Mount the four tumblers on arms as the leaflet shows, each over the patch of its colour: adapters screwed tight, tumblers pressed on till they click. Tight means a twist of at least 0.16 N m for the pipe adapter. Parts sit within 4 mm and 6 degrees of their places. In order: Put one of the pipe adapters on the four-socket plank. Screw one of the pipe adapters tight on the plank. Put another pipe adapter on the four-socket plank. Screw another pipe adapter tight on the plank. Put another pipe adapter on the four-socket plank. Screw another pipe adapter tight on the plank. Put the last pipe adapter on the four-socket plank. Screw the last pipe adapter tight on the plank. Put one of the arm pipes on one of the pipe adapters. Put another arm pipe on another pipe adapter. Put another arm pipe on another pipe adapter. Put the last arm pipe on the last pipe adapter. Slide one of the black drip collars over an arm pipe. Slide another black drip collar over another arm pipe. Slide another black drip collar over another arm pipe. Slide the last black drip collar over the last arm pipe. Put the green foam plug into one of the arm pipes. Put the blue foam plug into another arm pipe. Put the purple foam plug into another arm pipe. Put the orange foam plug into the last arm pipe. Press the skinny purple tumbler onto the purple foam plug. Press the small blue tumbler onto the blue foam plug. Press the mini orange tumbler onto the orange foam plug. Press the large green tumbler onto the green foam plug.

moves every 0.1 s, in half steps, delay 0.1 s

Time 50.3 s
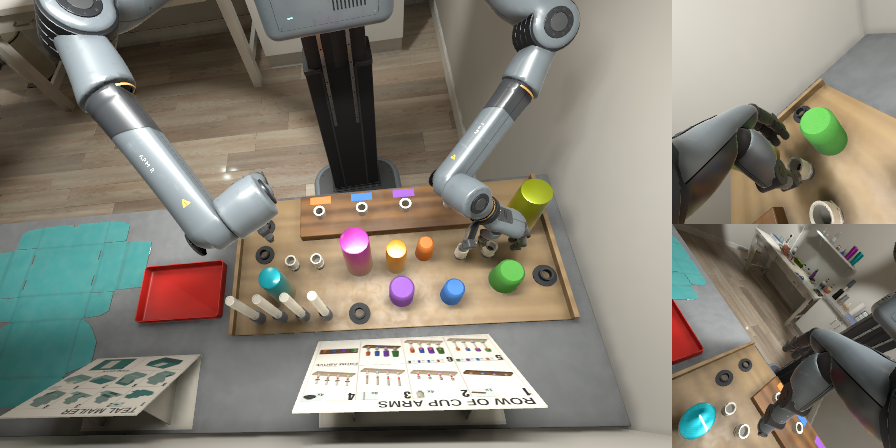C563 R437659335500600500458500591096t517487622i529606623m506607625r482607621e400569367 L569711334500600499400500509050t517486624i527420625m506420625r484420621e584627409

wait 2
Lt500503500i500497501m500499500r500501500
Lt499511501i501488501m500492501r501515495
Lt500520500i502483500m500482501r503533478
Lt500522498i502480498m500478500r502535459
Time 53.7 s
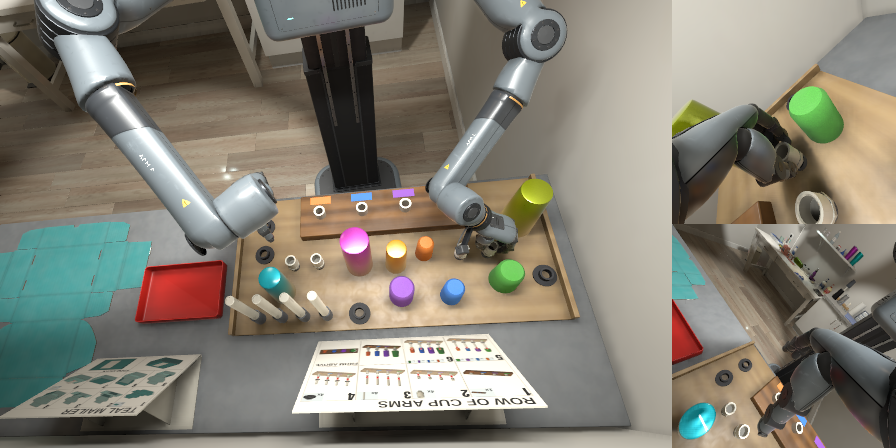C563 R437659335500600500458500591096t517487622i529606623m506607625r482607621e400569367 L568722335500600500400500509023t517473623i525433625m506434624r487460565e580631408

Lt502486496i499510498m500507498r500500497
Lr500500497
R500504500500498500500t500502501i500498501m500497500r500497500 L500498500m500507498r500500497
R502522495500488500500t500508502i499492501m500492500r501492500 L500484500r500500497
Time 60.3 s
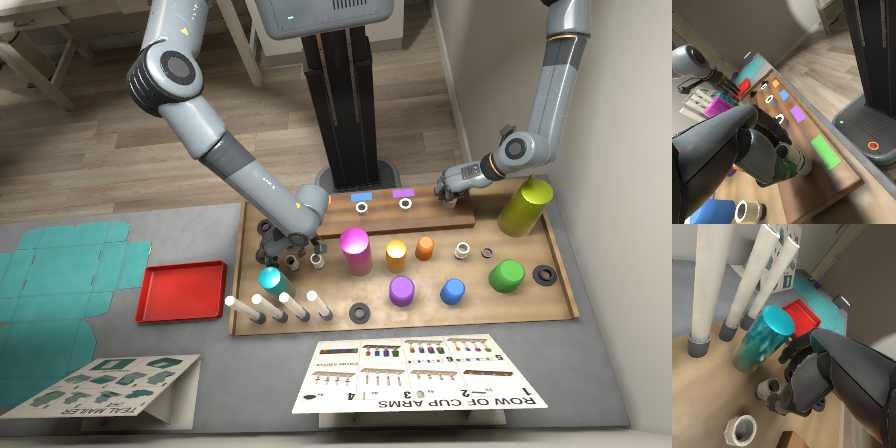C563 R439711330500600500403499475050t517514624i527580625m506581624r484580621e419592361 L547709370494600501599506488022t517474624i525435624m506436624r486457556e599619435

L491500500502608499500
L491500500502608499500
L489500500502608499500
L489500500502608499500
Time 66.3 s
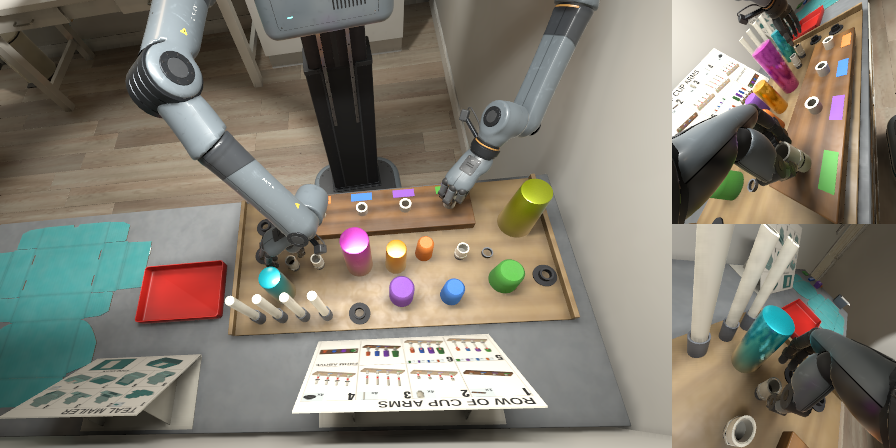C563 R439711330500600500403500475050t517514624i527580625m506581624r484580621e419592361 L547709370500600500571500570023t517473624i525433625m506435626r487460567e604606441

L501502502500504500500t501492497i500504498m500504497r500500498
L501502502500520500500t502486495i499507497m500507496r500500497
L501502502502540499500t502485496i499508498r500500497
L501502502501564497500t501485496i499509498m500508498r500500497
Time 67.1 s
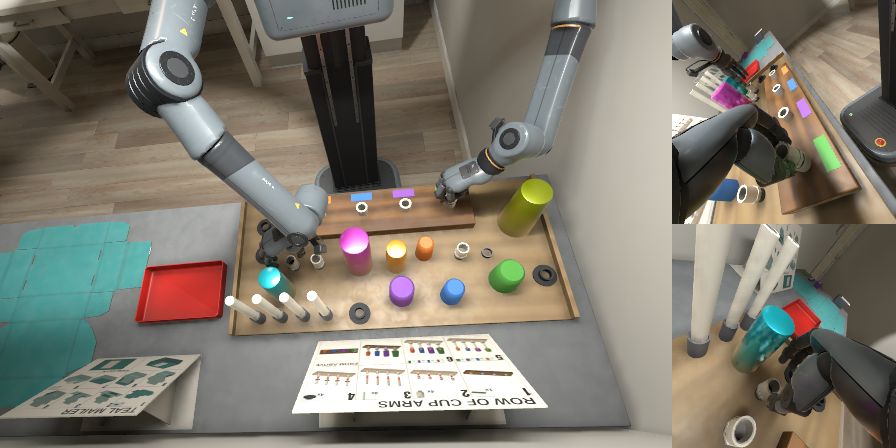C563 R439711330500600500403500475050t517514624i527580625m506581624r484580621e419592361 L547710370499600499600501506021t516473623i525434625m506436625r487460561e601614437

L498502505501606497500r500499497
L498500505503606497500
L498500505503608497500
L500502504501606497500t503484496m500506498r500499499
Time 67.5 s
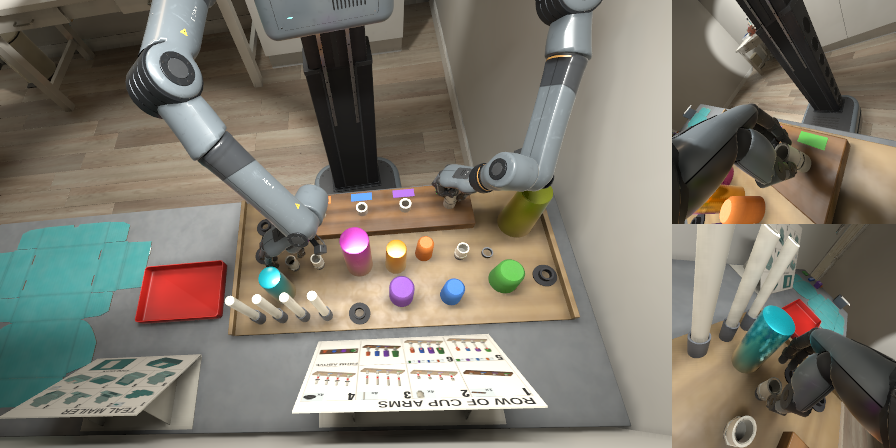C563 R439711330500600500403500475050t517514624i527580625m506581624r484580621e419592361 L547710370500600499574500433021t516474623i525435624m506437624r487459557e595618420

L500502504501606497500
L499500507501604497500
L501502506501606497500
L500502504501606497500
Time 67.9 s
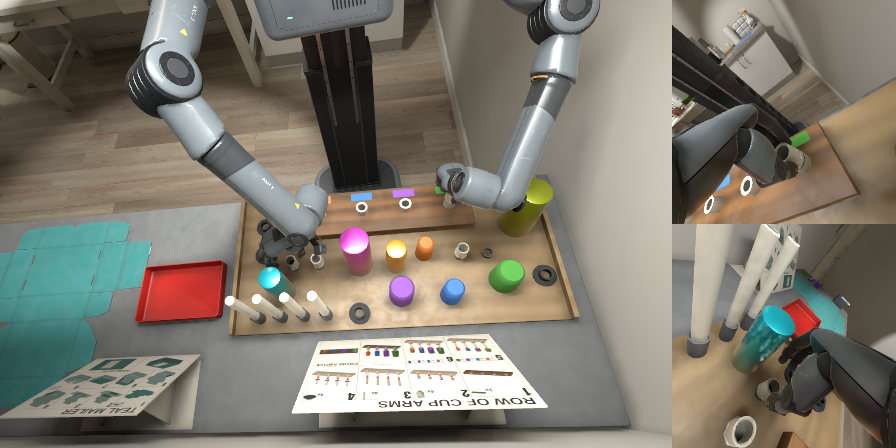C563 R438711330500600500403500475050t517514624i527580625m506581624r484580621e419592361 L547710371499600500505500400021t517474624i525435624m506438624r487458557e588618407

L500502504499608498500
L500502504499606498500
L500502504499606498500
L499502503499606498500
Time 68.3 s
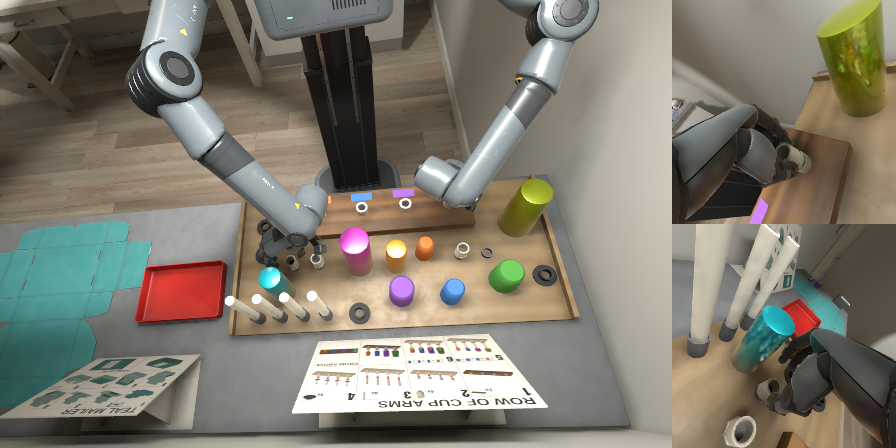C563 R438711330500600500403500475050t517514624i527580625m506581624r484580621e419592361 L548710371500600500432500426021t518474624i525435624m506438624r487458557e583614399

L499502503499606498500
L499502503499606498500t500483495m500504498r500499500
L499502503500606500500
L499502503500606500500
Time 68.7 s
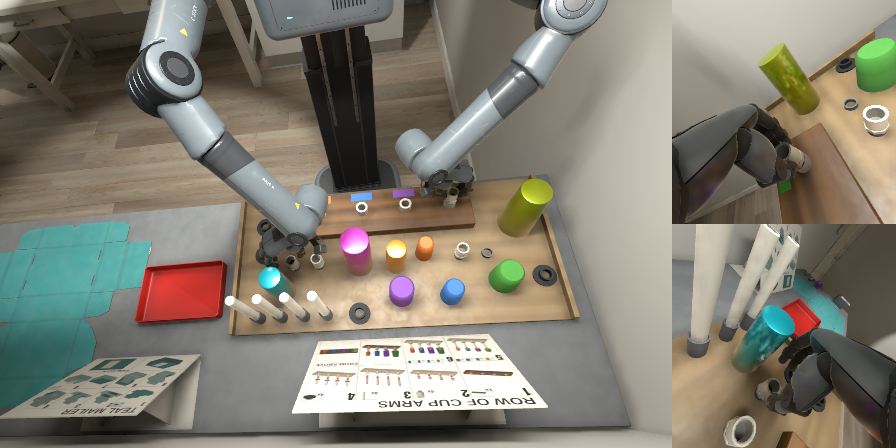C563 R438711330500600500403500475050t517514624i527580625m506581624r484580621e419592361 L548710370500600500400500496021t518473623i525434625m506437624r486457557e584608396

L499502503500604500500
L499500503500592500500
L499500503500574500500
L499500503499544503500
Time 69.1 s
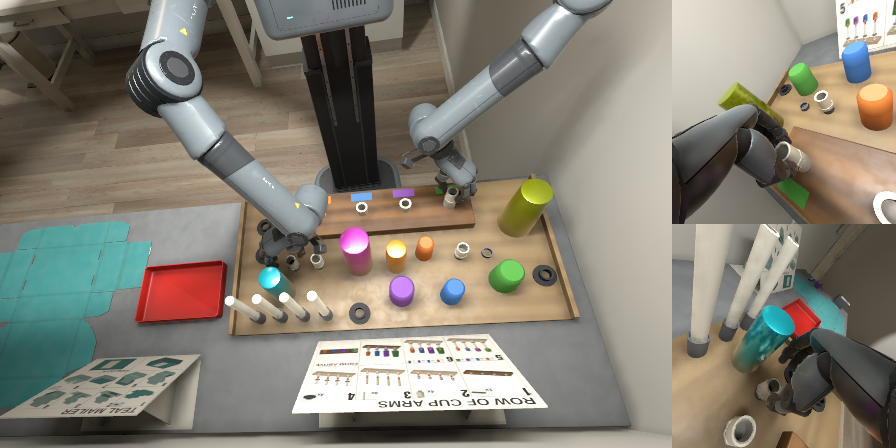C563 R439711330500600500403500475050t517514624i527580625m506581624r484580621e419592361 L548710370501600500422501562021t517473623i525434625m506436624r486457557e587599397

L497500503499516503500
hold
hold
hold
hold
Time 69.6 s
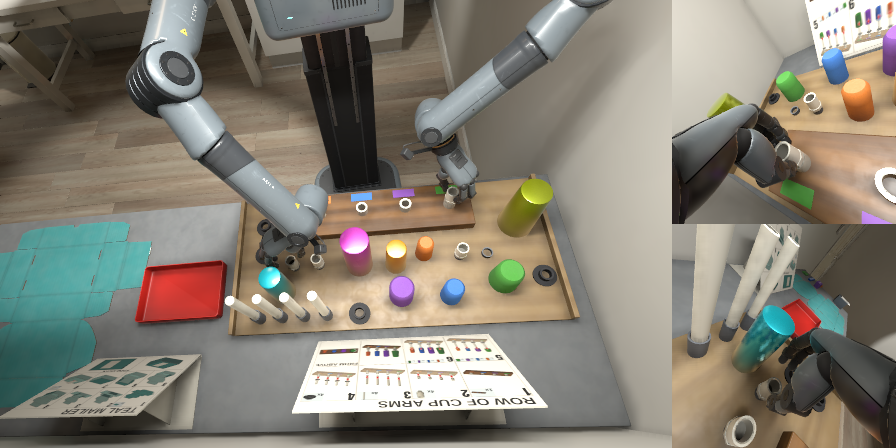C563 R439711330500600500403500475050t517514624i527580625m506581624r484580621e419592361 L548710371500600500430501571021t517472623i525433625m506436624r486457557e589597398

L497500503
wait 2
L495500504500494500500t500493498i500505499m500503499
L495500504500488500500t500501500i500501500m500501500
L495502504501480502500i500499500m500499500
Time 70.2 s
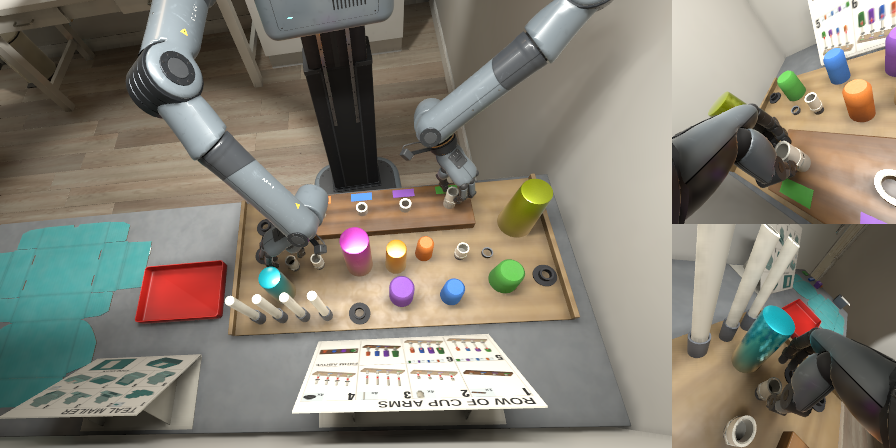C563 R439711330500600500403500475050t517514624i527580625m506581624r484580621e419592361 L547710371501600499428501569022t517472623i525432625m506435624r486457557e589597398

L497502503501472502500t500502500i500499500m500499500
L498502505501458502500t501502500i500498500m500499500
L498500505501444502500t500503500i500498499m500499499
L499500503501426502500t500508500i501493499m500491499r500502504
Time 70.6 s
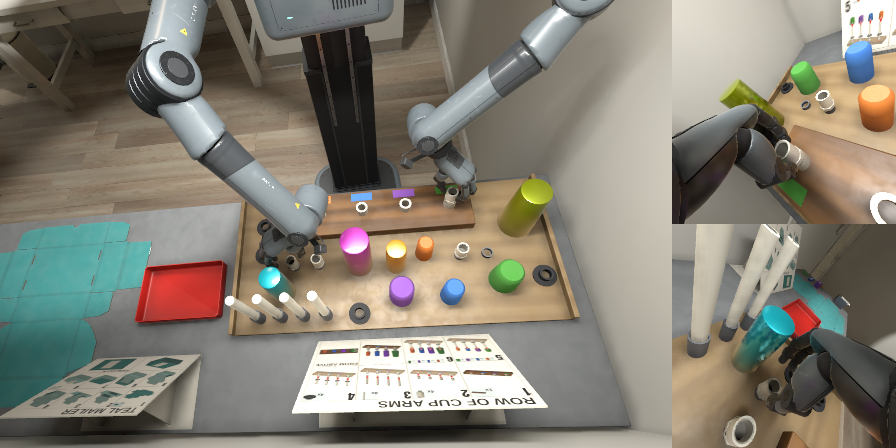C563 R439711330500600500403500475050t517514624i527580625m506581624r484580621e419592361 L547710371500600499413500549027t517474623i526429625m506432625r486457557e587600397

L500500500501412502500r500502506
L500500500500400500500m500494500r500502507
L500500500500394500500i500499500r500501505
L500500500501390502500t500501501i500501501r500501504
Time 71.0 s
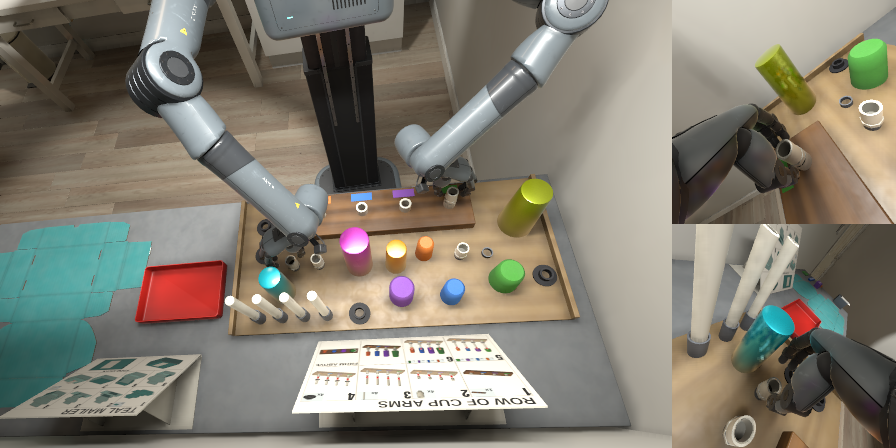C563 R439711330500600500403500475050t517514624i527580625m506581624r484580621e419592361 L547710371500600499402500483042t517482623i526423624m506424624r487459563e584608396

L500500500501390502500
L502500499501388502500i500501500
L502500499501390502500
L502500499499390503500
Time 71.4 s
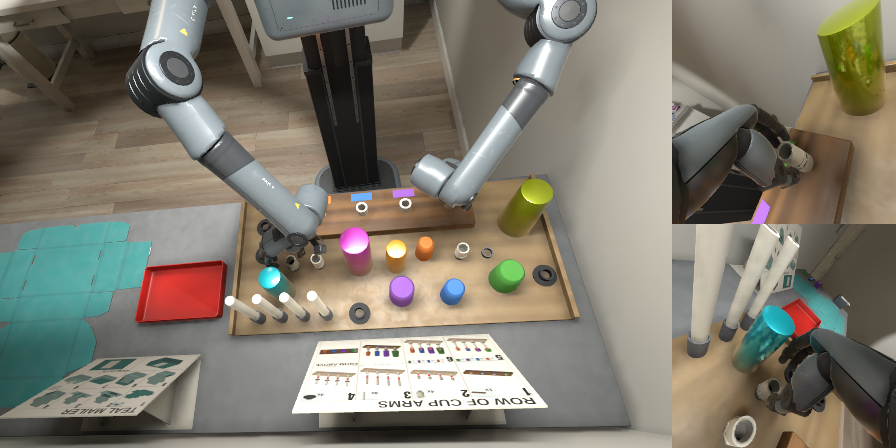C563 R439711330500600500403500475050t517514624i527580625m506581624r484580621e419592361 L547710371500600500446500416042t517482624i526424625m506424624r487460566e583615399

L502502499499388503500
L503502501498390501500
L502500499498388501500
L502500499499388503500
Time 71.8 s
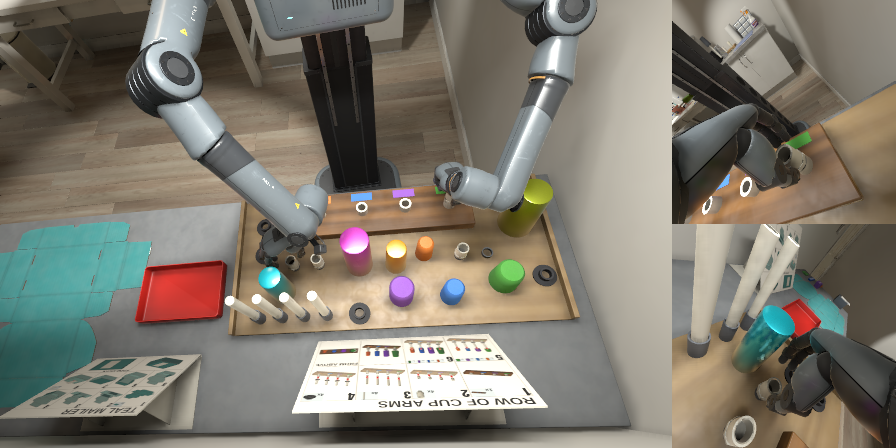C563 R439711330500600500403500475050t517514624i527580625m506581624r484580621e419592361 L547710371501600500526500403042t517482624i526424625m506424624r487460566e587619407

L502500499499388503500
L503500501498390501500e542486576
L504500498498390501500
L504500498496388502500
